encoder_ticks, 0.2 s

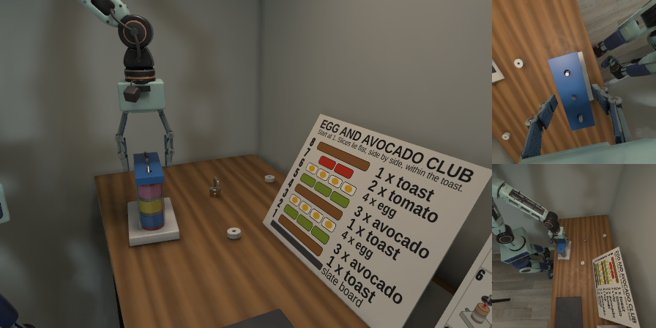R joints -8 15 -37 122 12 48 82, 377 -165 167, 0 0 -100, -87 49 1, 82. Torso joints 405. Base. Camera -56 -887 452, 68 65 -34, 69 -73 1
1960,2216,1625,3432,2187,2589,2985,82,405,0,0,2048

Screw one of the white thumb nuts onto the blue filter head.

1976,2211,1626,3396,2175,2627,2943,82,405,0,0,2048
